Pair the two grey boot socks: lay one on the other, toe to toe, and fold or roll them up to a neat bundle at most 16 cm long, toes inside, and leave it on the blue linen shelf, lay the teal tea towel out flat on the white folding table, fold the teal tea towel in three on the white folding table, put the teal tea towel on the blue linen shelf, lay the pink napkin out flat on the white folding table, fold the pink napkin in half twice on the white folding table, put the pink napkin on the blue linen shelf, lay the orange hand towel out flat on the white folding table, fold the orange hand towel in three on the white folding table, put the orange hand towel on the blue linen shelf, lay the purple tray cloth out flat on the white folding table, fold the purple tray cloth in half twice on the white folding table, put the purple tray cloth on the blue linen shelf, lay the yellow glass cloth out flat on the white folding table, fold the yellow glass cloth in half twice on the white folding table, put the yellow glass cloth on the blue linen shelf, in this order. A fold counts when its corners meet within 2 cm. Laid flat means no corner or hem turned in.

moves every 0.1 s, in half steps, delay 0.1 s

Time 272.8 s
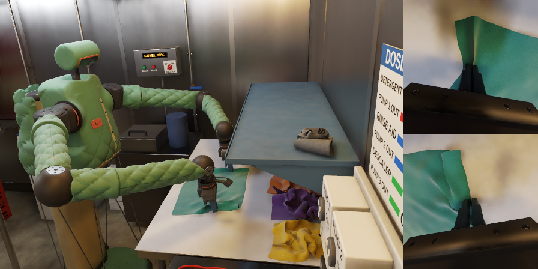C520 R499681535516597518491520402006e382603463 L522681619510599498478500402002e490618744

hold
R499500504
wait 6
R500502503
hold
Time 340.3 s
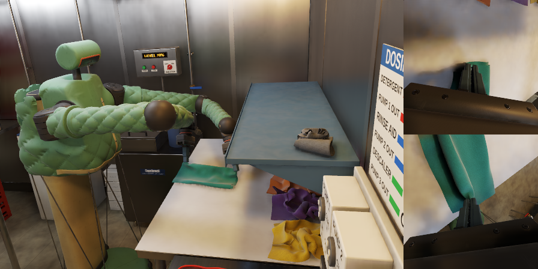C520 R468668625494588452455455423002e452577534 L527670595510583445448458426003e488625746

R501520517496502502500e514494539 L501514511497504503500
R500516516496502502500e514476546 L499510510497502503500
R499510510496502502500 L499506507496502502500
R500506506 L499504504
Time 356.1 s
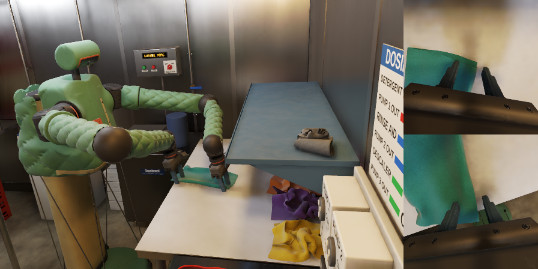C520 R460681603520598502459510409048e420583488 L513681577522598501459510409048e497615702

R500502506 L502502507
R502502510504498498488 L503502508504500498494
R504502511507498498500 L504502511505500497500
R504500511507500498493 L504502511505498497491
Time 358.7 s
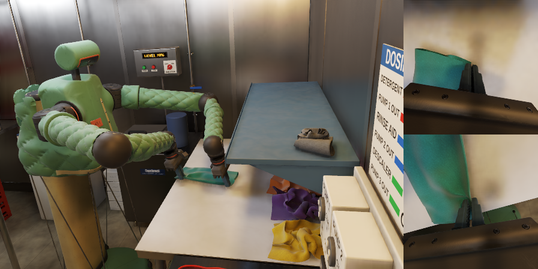C520 R462681608524596511461521410006e420587487 L516681582526596511462521410002e498612702

R502470510495498503500 L502474510494500498500
R501460511495498503495 L504462511491500498500
R501456511493500502500 L505456512488500498500
R502456513492500503500 L505452510491500498500
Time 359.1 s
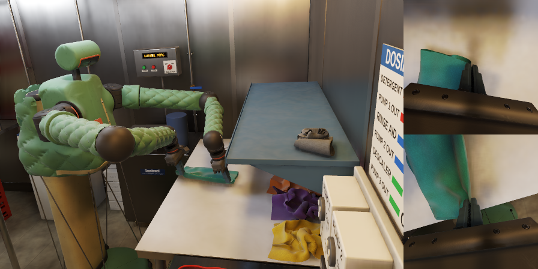C520 R463675609522597508462517409002e422583489 L517675584527596506462516409002e498611706

R505458512493500505500 L505456512491500498500
R507458511493498502500e514468520 L508458512490500497500e500488521
R504456511493498502500 L510458516490500497500
R502454513492498503500 L512452520490498497500
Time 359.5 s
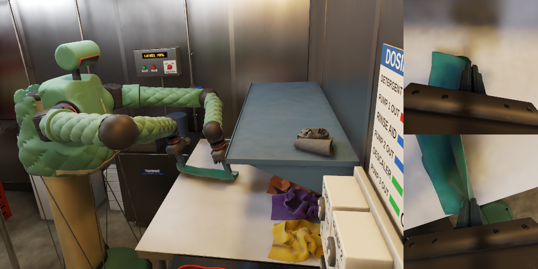C520 R465666612521598503462511408002e425575493 L518666586529596499462511408002e498608712

R504452514492498503500 L512448520488498495500
R507450514490498502500 L512448520488498495500
R507454511493496502500 L510452519491498495500
R507456511493496502500e510470519 L510456519491498495500e498488524
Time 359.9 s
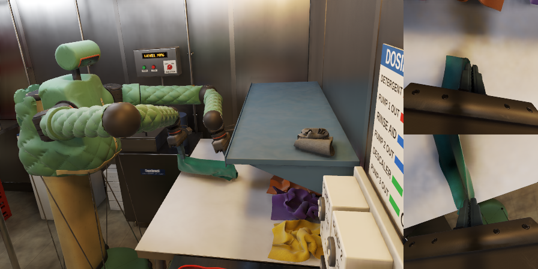C520 R466656614519598497463505407002e427567498 L521656591532594492464504407002e498605720

R505462510493498502500 L508464515491498495500
R505466507 L508470512493500496500
R503476505496498502500 L505478510494500498500
R502484504 L502484504
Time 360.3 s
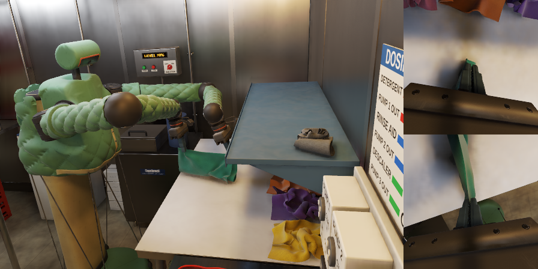C520 R468648616518598494465501406002e428560501 L523649594534593487464500407002e497602726

hold
hold
L497496500
L497496500
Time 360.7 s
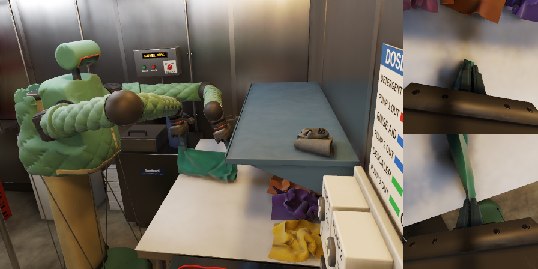C520 R468647616517598493465500406002e429559503 L523648594535593486464500407002e497601728

hold
hold
R496496499 L498498499
L497498497
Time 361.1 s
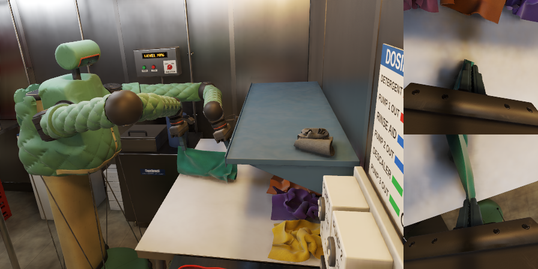C520 R468647616517598493465500406002e429559503 L523648594535593486465500407002e497601728

R494496500
hold
hold
R497498500
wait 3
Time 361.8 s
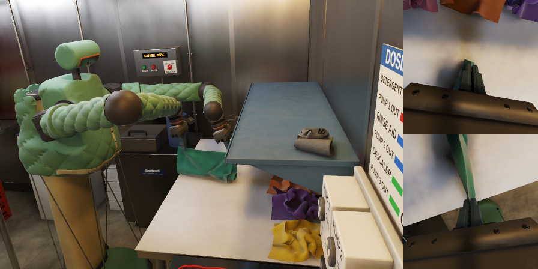C520 R468647616517598493465500406002e429559502 L523648594535593486464500407002e497601727

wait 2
R497490500498500499500 L499490502498498496500
R498480499498498499500 L500480506
R497468500 L499466510498496493500
R497460500498496499500 L499454510497496492500
R497450500500494497500 L500444513498494490500e500476506
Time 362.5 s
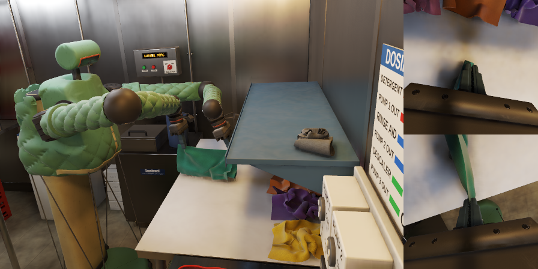C520 R468644616518598493466499406002e428557502 L524644595538592486466500406002e496600729

R497444500500494497500e484476494 L500440516498494490500
R497442500 L500438513498494490500
R497444500500496500500 L499438510497494492500
R498448499500494500500 L499444507498496493500
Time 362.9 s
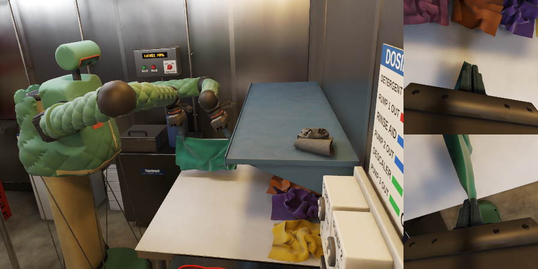C520 R468633616520598493469500405002e424550502 L524632598545588486470500405002e496593732

R498446499 L503444503498496493500
R500442500500496500500e488478498 L503440500498496493500
R499436502500496500500 L501436498500496494500
R496434502500496500500 L499434502498496496500
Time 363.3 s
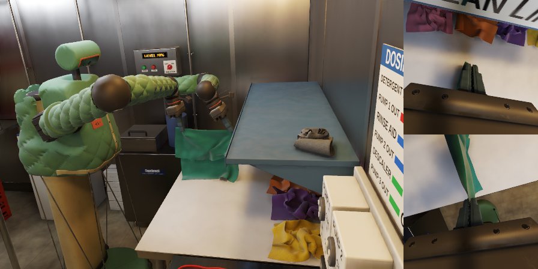C520 R468621616520598494473500404002e421545501 L525620599549586486473500404002e496588732

R493436499 L499436504498496496500
R495440496499496502500 L499442504498496496500e500476494
R498450493 L499450502500498494500
R498462496500498500500 L500462500
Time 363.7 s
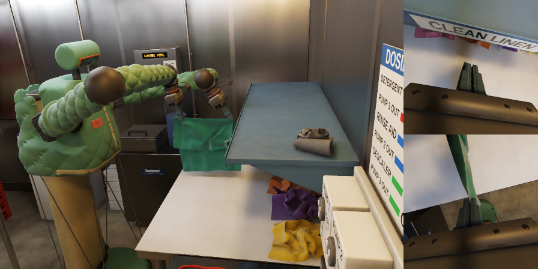C520 R468608616520598495475500403002e417539500 L525607600552584487476500403002e495581732

R498476499 L500476500
R498488499 L500488500498498499500
R497494500
hold
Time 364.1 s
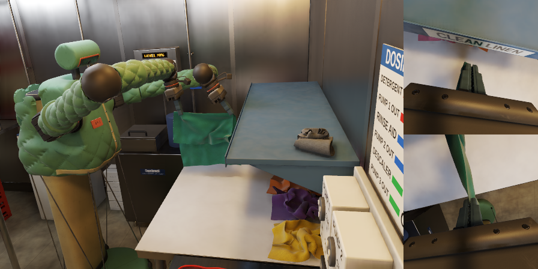C520 R468603615520598495476500403002e416538499 L525602600554583487476500403002e495578731

hold
hold
hold
hold
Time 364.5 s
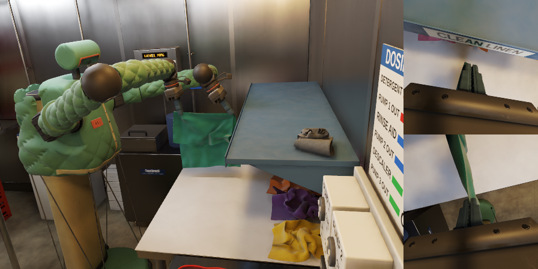C520 R468603615520598495476500403002e416537499 L525602600554583487476500403002e495578731

hold
hold
hold
hold
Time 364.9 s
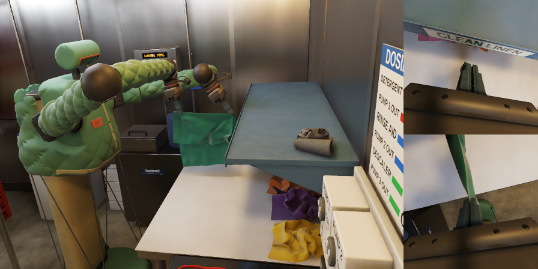C520 R468603615520598495476500403002e416537499 L525602600554583487476500403002e495578731

R497502497 L497504497
R497508497500498500500 L497514497
R497516495e502516494 L498526493
R498522490500498500500 L501534490502498501500
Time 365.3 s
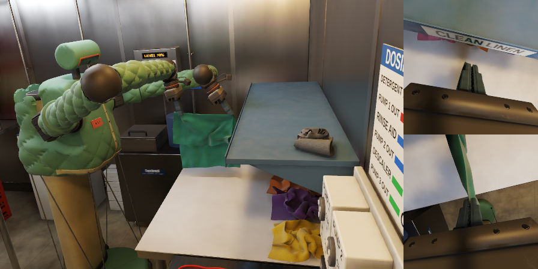C520 R468604615520598495476500403002e416538499 L525603600554583487476500403002e495579731

R498526487500498500500 L501540490e505522485
R496528486500498500500 L502540488500498500500
R495528485500498500500 L502538488
R493526484500498500500 L502532488
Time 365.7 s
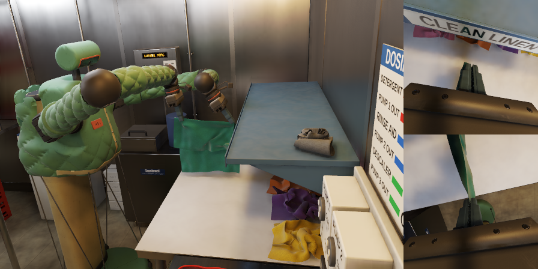C520 R469610612520598495478500403002e415542497 L526612598553584488478500403002e496583729

R493526481e497524482 L499530486500498500500
R492526475500498500500 L496528480
R492526469 L495526472500498500500
R491526464 L492526467
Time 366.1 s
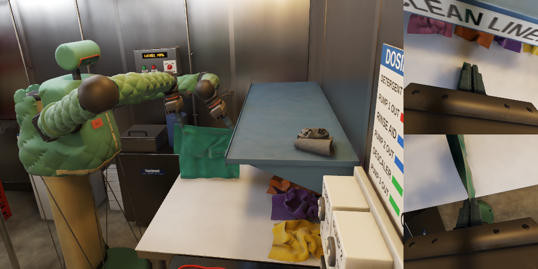C520 R468616607520598495479500402002e413546493 L526619594553584489478500402002e497586726

R490524460499498502500 L491524464500500500500
R487526460 L491524461499500502500
R487526460e475528468 L493524462500498503500e505514454
R488526461 L491522464
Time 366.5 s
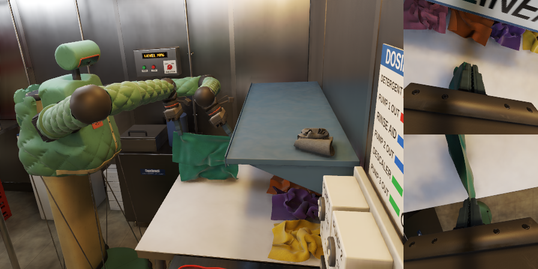C520 R467623599520598496480500402002e408551486 L524625587552585489479500402002e498590718

R491526464 L492520467
R492528467 L493524468499500502500
R492528467500498500500 L492524469500500503500
R492526467e474526475 L490526468500498503500
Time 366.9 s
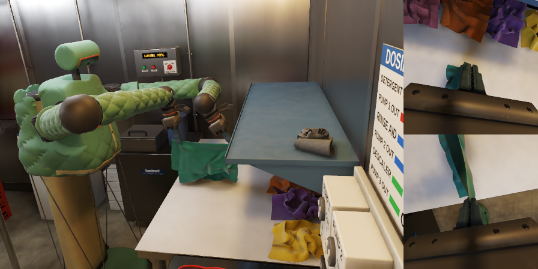C520 R465629590520598496480500402002e403556480 L523631579550586490480500402002e499592710

R490526465 L492526467500498503500
R490528462 L492528467500500503500e499520457
R490530462 L490526465499500504500
R487530466499500502500 L489526467500500506500
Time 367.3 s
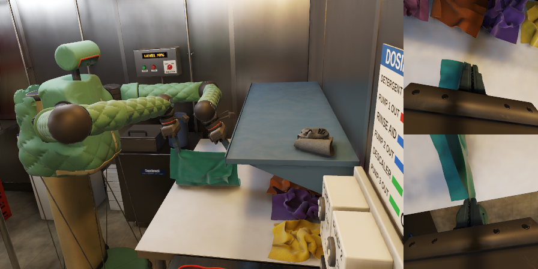C520 R464636582520598496481500402002e396561474 L521638571548587491480501402002e499595702

R488530468 L491526471
R491524471499498502500 L492520475500500503500
R490522475 L491518477500498503500
R491518479 L491514479500498503500
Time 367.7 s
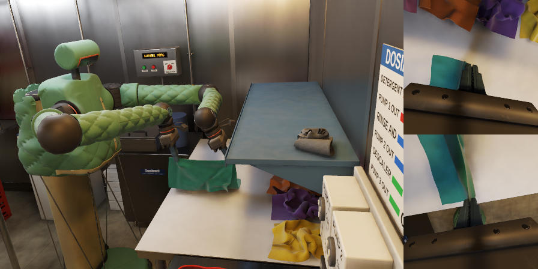C520 R462643574519598496481499402002e390566469 L520643563545589491480500402002e499599695

R495512488500500500500 L495510485500500503500e498506475
R497506495e494510495 L497506492
hold
L499494502
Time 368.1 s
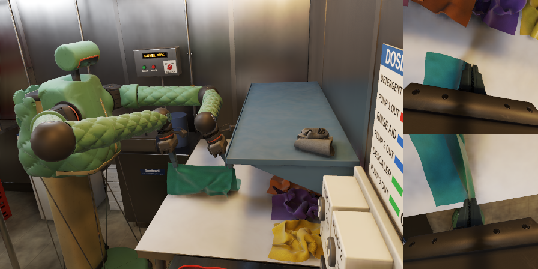C520 R461647570519598496481500402002e386569467 L519647559543590492481501402002e498600691

hold
hold
hold
hold
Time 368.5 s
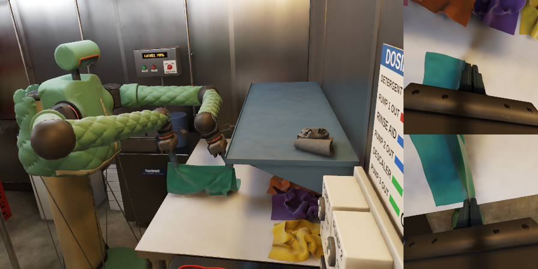C520 R461646570519598496481499402002e386568467 L519647559543590492481500402002e498599690

hold
L499496504
hold
R499498504
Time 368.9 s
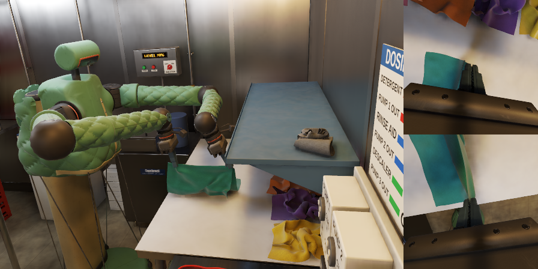C520 R461646570519598496481499402002e386568467 L519647559543590492481501402002e498599690

hold
hold
hold
hold
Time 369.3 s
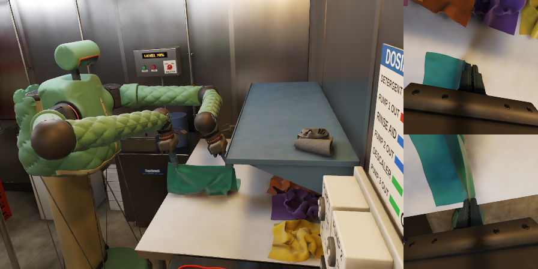C520 R461647570519598496481499402002e386568467 L519647559543590492481500402002e498599690

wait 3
R502500510 L500498506499500502500
R504502517499502502500 L501502508496502502500
R506508524496502502500 L502506513495502503500
R508514528493502502500 L503510518495504503500
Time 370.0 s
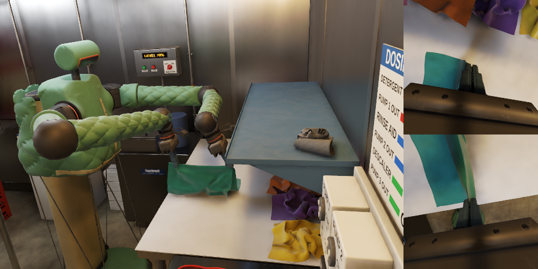C520 R461647572518598496481499402002e389568468 L519647560543590491480499402002e498600692

R508514528493502502500 L504512520492504503500
R505512528493504502500 L507512519492504503500
R505514531492504501500 L506512524492504503500
R506514534490502502500 L504512527492506503500
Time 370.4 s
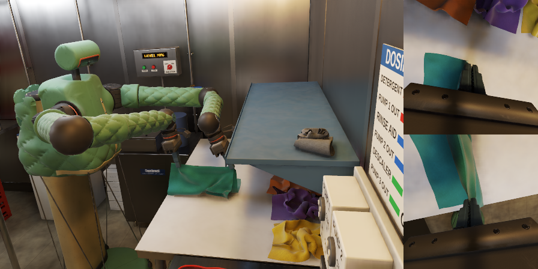C520 R463651577517598490478494403002e398568474 L521650564540591485477494403002e499604698

R507512535490502502500e559496542 L507514529490506502500
R509512536489504501500 L507514529490506502500
R508512533487504502500 L504516527490506502500
R507516532489504504500 L502518525490506505500
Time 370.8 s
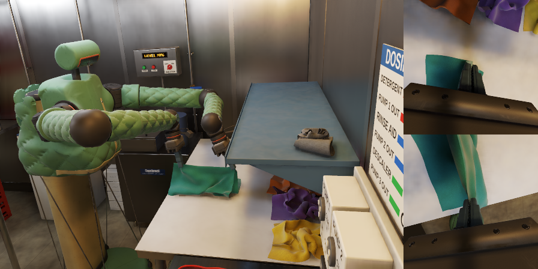C520 R465654584515597483476487404002e410566482 L522654569537590478473487404002e498608708

R505520528489504504500 L505518525490506505500
R504524527490504502500 L505520525490506505500
R503526524489504504500 L502524523489508507500
R502526523489504504500 L503524521489508507500
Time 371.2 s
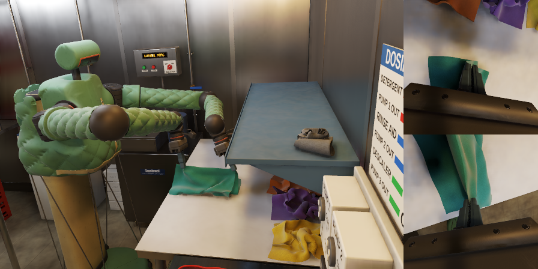C520 R467659590512596475474478406002e421566491 L523659574533590470470480407002e497613717

R500528524489504504500 L503526521489506507500
R503528524489504504500 L503526521490506505500
R503524521489504504500e539512544 L500524518490506505500
R501524517489504504500 L500522518490506505500e491524526
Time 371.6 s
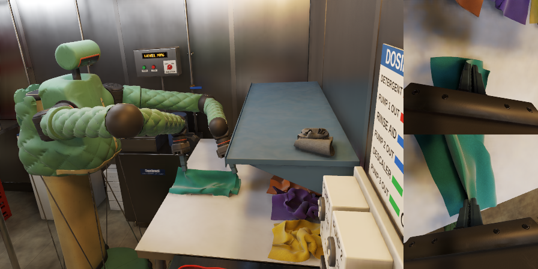C520 R468666595508594467472470409002e430569500 L524664579527588462466471410002e495620725

R501522517489504504500 L501520517489506507500
R501520517487504502500 L503518515489506507500
R501522517487502502500 L501522517489506507500
R501518517490502502500 L501518514490504505500
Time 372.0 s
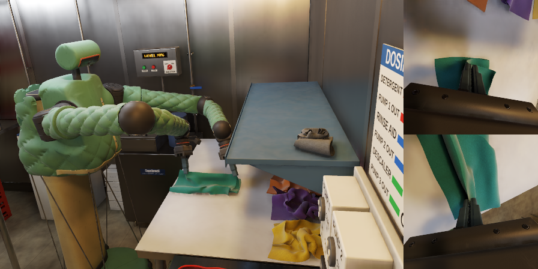C520 R469671599505591458470461413002e438570510 L525670583521586454464463414002e492624732

R501514511493502502500 L499516510493504505500
R500510506494502500500 L499508507495502503500
R499504502
hold
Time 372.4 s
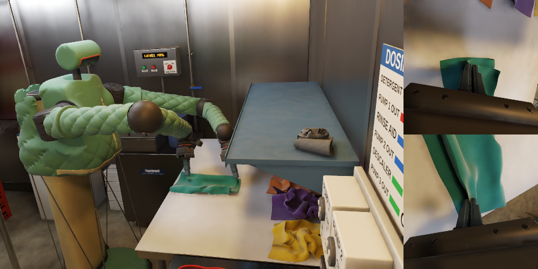C520 R470675601503588453469456416002e442572516 L526674585517584449463457418002e490628737

hold
R496498499499500502500
hold
hold
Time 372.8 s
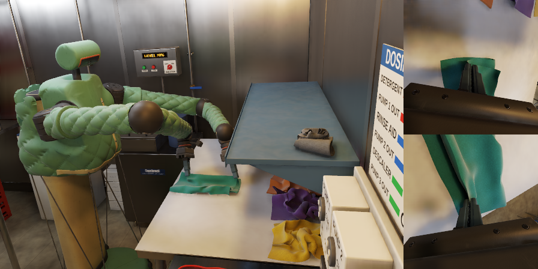C520 R469675601503588452469455416002e443572517 L526674585517584448463457418002e490628737

hold
hold
R497496497 L495498496
R495498496 L495498493
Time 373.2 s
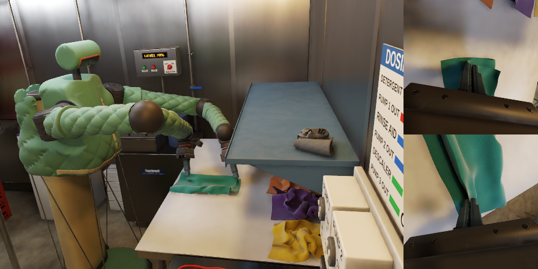C520 R469675601502588452469455416002e443572517 L526674585517584448463457418002e490628737

R497498497
hold
hold
hold
R497500503497500500500 L499500504496502502500
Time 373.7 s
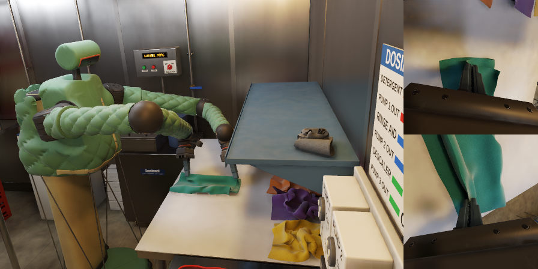C520 R469675601502588452469455416002e443572517 L525674585517584448463457418002e490628737

R498502509493502502500 L501504508493504502500
R500506513489502501500 L501510514490506505500
R500508516487502502500 L501512517488506505500
R498508514487502502500 L503512515489504504500
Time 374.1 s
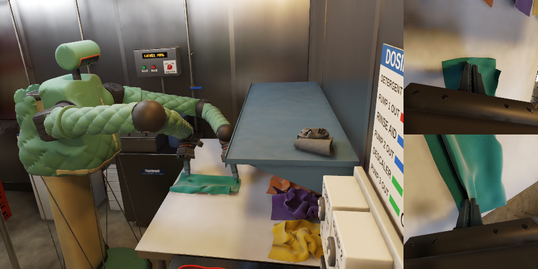C520 R470676603501585448469451419002e445573521 L526675586514582445462453421002e489630740

R499506510490502502500 L502508510492504503500
hold
L498498499
L497496497
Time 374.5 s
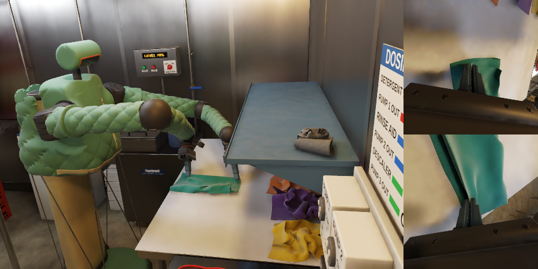C520 R470678605499582442469445423002e449574527 L527678589509579439461447425002e487633744

hold
hold
hold
R499498502 L497498500
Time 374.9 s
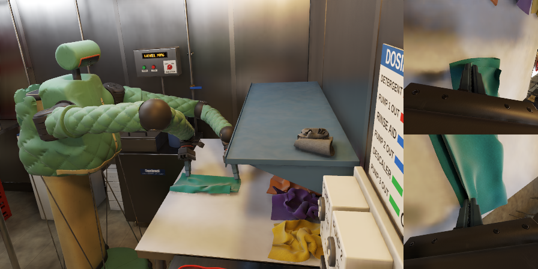C520 R470678605499582442469445422002e449574527 L527678589510579439461447425002e486633744

L497498500
R497498500
hold
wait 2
R498496499500500500514 L498496499500500500515
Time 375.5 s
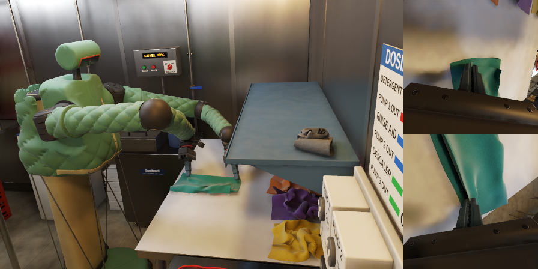C520 R470678605499582442469445422002e449574528 L527678589510579439461447425002e486633744

R498496499500500500506 L498496499500498500506
L497496497498498499510
R498496499500500500494 L497494497
R500496497500500500505
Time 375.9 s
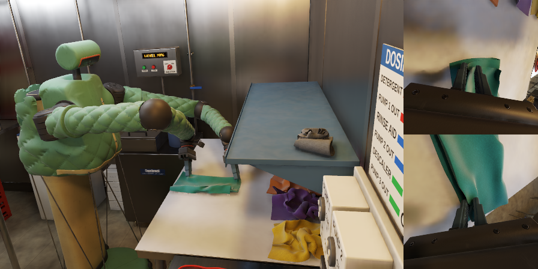C520 R470678605499582442469445422007e449574528 L527678589510578439462446425017e486634744

R500494497498500499509 L498494499
R497492500498500499508 L497494500
R496490505500500500500 L496488505501500498506
R498486509500500500504 L497482510501500498508
